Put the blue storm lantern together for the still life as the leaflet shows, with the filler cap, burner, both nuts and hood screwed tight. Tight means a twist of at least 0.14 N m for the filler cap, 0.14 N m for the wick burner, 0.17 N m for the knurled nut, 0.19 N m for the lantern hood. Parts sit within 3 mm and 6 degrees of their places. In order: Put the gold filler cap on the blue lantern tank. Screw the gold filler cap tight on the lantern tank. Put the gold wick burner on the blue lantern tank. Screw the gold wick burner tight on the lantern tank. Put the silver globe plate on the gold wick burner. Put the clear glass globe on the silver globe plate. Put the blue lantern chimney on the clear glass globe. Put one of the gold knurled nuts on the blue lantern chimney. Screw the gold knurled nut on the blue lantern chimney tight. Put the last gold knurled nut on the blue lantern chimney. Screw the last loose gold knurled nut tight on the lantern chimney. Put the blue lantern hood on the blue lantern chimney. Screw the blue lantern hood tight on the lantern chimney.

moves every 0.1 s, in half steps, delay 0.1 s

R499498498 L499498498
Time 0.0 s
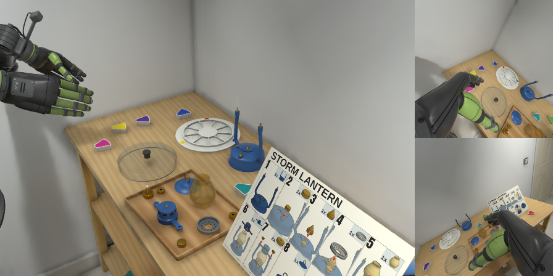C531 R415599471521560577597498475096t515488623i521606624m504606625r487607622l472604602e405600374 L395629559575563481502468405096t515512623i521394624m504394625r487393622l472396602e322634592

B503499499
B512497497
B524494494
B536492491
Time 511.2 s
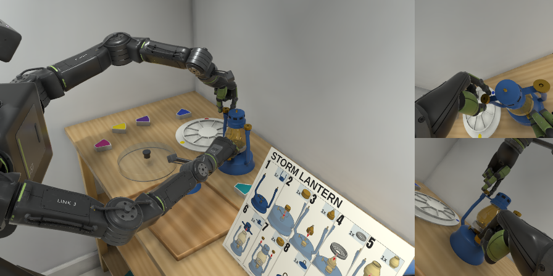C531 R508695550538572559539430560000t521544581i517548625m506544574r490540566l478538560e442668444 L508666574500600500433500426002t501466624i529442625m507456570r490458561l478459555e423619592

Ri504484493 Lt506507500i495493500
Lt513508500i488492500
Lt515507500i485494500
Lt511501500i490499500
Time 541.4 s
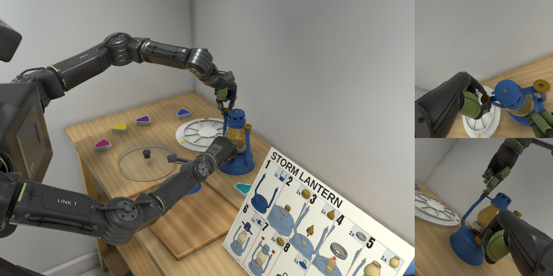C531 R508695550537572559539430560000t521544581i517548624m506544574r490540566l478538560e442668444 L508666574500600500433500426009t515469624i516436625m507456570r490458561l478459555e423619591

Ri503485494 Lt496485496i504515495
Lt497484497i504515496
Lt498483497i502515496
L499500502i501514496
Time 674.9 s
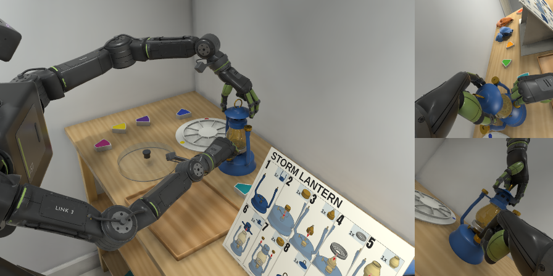C531 R509696549542572555544430557000t521544581i517549625m506544574r490540566l478538560e437675445 L517660560500600500409500542077t515498625i524405626m506407625r490458556l478458551e423622591

L500500497500534500500
L500500497500532500500
L501498496500532500500
L501498496500534500500
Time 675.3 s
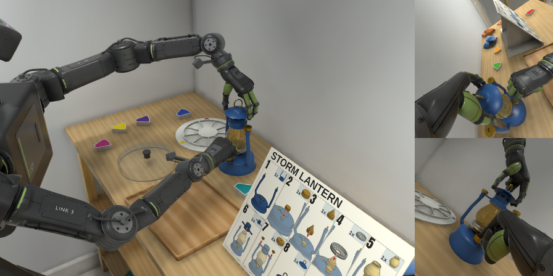C531 R509696549542572555544430557000t521544581i517549625m506544574r490540566l478538560e437675445 L517660560500600500422500563077t515498625i524405626m506407625r490458556l478458551e426624588

L501498496500534500500
L500498497502532501500
L501498498502532501500
L501498498500532500500
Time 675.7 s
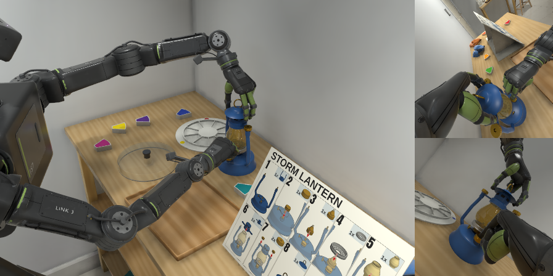C531 R509696549542572555544430557000t521544581i517549625m506544574r490540566l478538560e437675445 L517660560500600500443500582077t516498625i524406626m506407625r490458556l478458551e433625579

L500498497500520500500
hold
hold
Lt500490500i499502500m500504500r500499500
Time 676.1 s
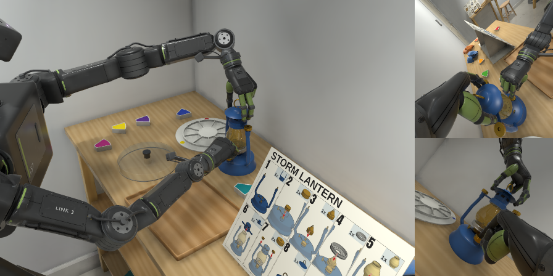C531 R509696549542572555544430557000t521544581i517549625m506544574r490540566l478538560e437675445 L517660560500600500450500587077t516498625i524406626m506407625r490458556l478458551e435624574

Lt500497500i500501500m500501500r500499500
Lt500501500i500499500m500499500r500501500
L500498497t500503500i500496500m500497500r500501500
Lt500504501i500494500m500495500
Lt500506500m500492500r500501504l500501504
Li500497500l500501503
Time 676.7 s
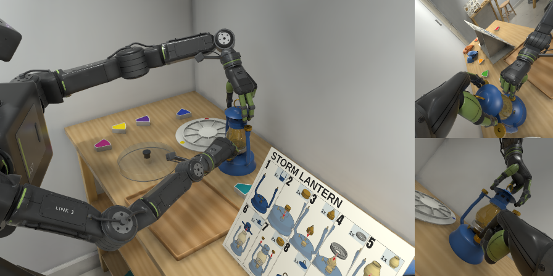C531 R509696549542572555544430557000t521544581i517549625m506544574r490540566l478538560e437675445 L517660559500600500450500587085t516503625i524401626m506404626r490458556l478458551e435624574

Lr500501507l501502505
L500500500500496500500l500500503
L500500500500478500500t500501500r500500504l500500503
L500500500500458500500r500500502l500500502e464500566
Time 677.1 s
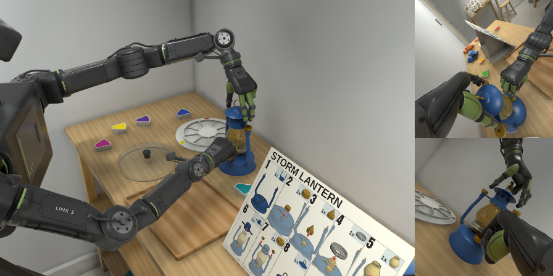C531 R509696549542572556544430557000t521544581i517549625m506544574r490540566l478538560e437675445 L517660559500600500449500586094t516507625i524398626m506398626r490460563l478460556e435624575

L497498500500450500500r500500502
L498498499500444500500l501500501
L501500498500432500500l501500501
L501500498498420499500
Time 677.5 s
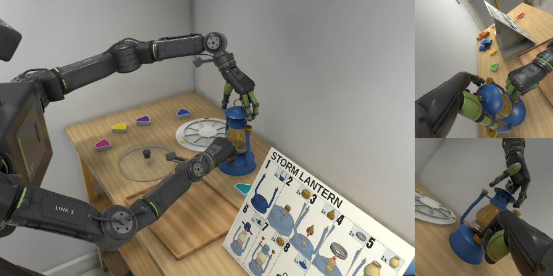C531 R509696549542572555544430557000t521544581i517549625m506544574r490540566l478538560e437675445 L517660560499600501418499558095t515508624i524398626m506398626r490460566l478460558e425623589

L500498497498414499500l500500501e479466517
L500498497500416500500l500501501
L500498497500412500500
L501498496500404500500
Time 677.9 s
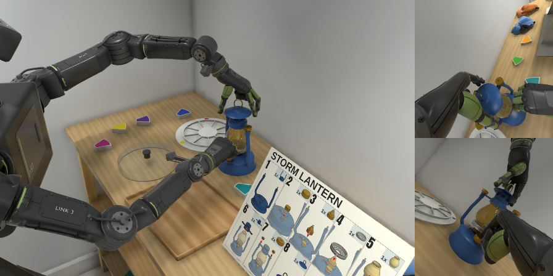C531 R508696549542572555544430557000t521544581i517549625m506544574r490540566l478538560e437675445 L516661560500600500400500507095t515508624i524398626m506398626r490460566l478461559e423617591

L502498497500402500500e532470446
L502498497500400500500
L501496498500400500500
L500498497502400501500
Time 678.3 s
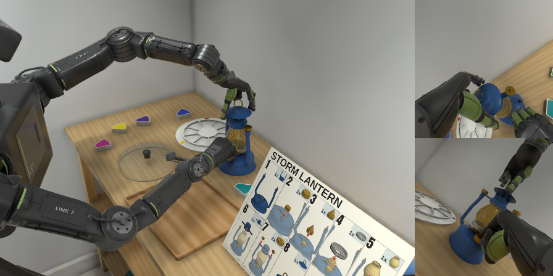C531 R509696549542572555544430557000t521544581i517549625m506544574r490540566l478538560e437676445 L517660560500600500421500439095t515508624i524398626m506398626r490460566l478461559e429612581

L500500497500410503500e544504400
L498500496499426502500
L500500497500436500500
L498502499502450501500
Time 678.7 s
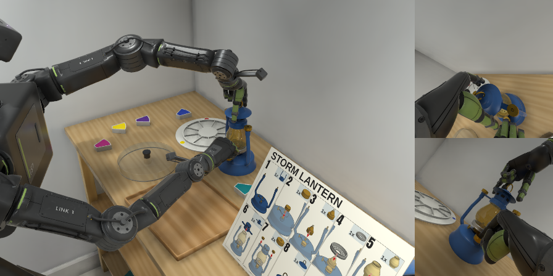C531 R509696549542572556544430557000t521544581i517549625m506544574r490540566l478538560e437675445 L517660559501600500475500403095t515508624i524398626m506398626r490460566l478461559e438613562

L497500498500474503500
hold
L499500502500500500500
hold
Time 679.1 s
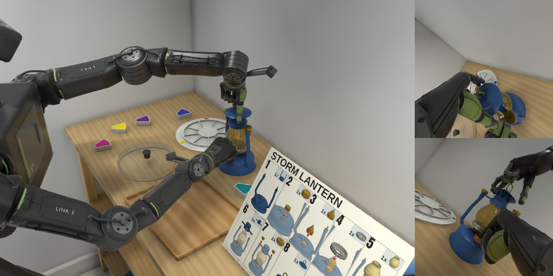C531 R509696549542572556544430557000t521544581i517549625m506544574r490540566l478538560e437675445 L516660559500600500498500400095t515508624i524398626m506398626r490460566l478461559e441616550

L500500500
Lt500490500i500509500m500510500
L500500500500502500500t500488500i500510500m500511500
L500500500500504500500t499490499i500509499m500511499
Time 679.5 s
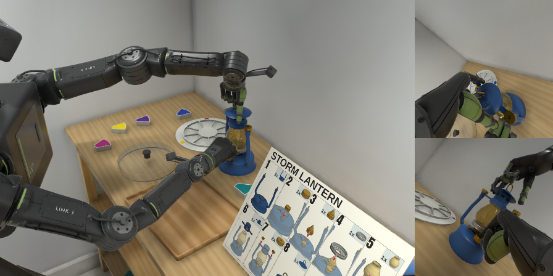C531 R509696549542572556544430557000t521544581i517549625m506544574r490540566l478538560e437675445 L517660559500600500498500400090t516505625i523401626m506400626r490460566l478461559e441616550

L500498500500506500500t499503500i500498500m500499500
L501498498500510500500t500498501i500499501m500501500r500500499l501499499
L500498497500522500500t500491502i500502501m500503500r500500497l501500497
L500500500500532500500t500489501i500505501m500506500l501500497
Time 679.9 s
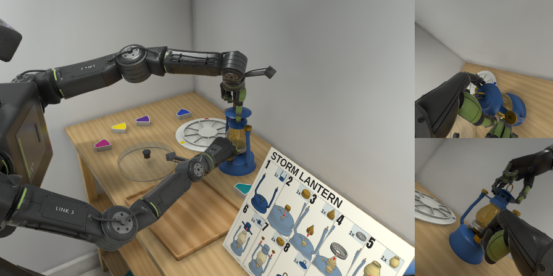C531 R509696549542572556544430557000t521544581i517549625m506544574r490540566l478538560e437675445 L517660560500600500494500400081t515501625i524403626m506405625r490460566l479461559e441616553

L500498500500534500500t500490501i500506501m500507500r500500497l501500497
L500498500500534500500r500500497l501499497
L500498500498534499500i499505500
L500498500498534499500r500500497l500500498
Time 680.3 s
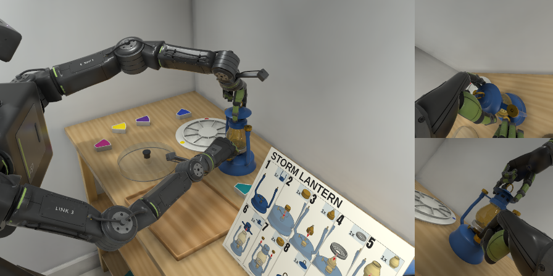C531 R509696549542572556544430557000t521544581i517549625m506544574r490540566l478538560e437675445 L517660559500600500469500405077t516497626i524405626m506406625r490460562l479461555e437613563

L498498499500534500500t499490500l500500498
L498498499500530500500r500499497l500500498
L500498500500520500500
L498498499500494500500
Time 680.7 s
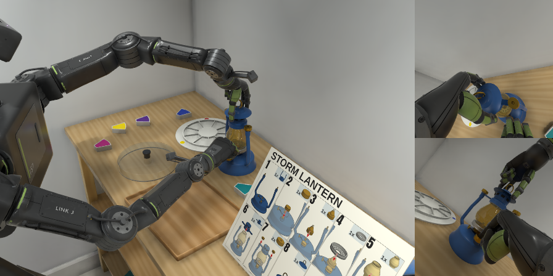C531 R509696549542572556544430557000t521544581i517549625m506544574r490540566l478538560e437675445 L516660560500600500446500416077t517498625i523405626m505406625r490459558l479460552e433612573

Lt496490500m501506500r500499498l500499499
hold
hold
Lt499491501r499499499l500499499
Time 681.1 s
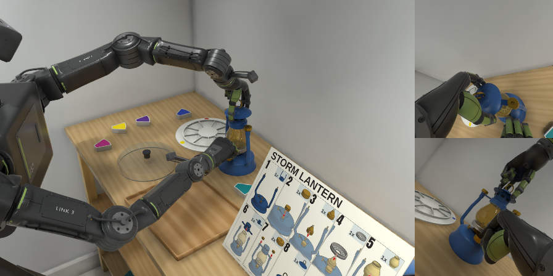C531 R509696549542572556544430557000t521544581i517549625m506544574r490540566l478538560e437675445 L516660559500600500450500414077t515497625i524405626m506406626r490458556l479459551e434613571

L500498500t500487500i499507501m501509499l500499500
Lt500478499i499511501m501513499r500499500
Lt500476499i499511501
Lt500475499i499513501m500515499
L500498500500502500500
L500498500500504500500
L498498499500506500500
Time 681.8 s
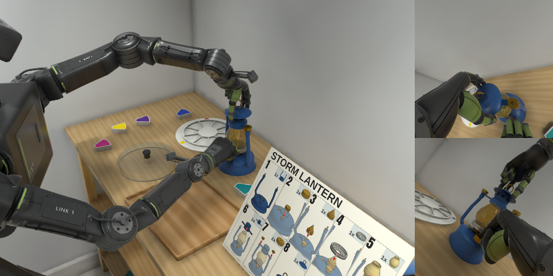C531 R509696549542572556544430557000t521544581i517549625m506544574r490540566l478538560e437675445 L517660560500600500449500414075t515497625i524407626m506407625r490457556l478458551e434613571

L498498499500510500500
L498498499500512500500
L498498499500512500500
L498498499500512500500
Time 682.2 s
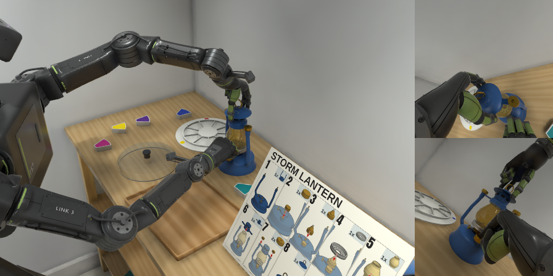C531 R509696549542572556544430557000t521544581i517549625m506544574r490540566l478538560e437675445 L516660560500600500443500418075t517497625i524406626m505407625r490457556l478458551e433613573

L500498500500512500500t497474498
L500498500500512500500
L500498500500512500500t495474498
L500498500500512500500
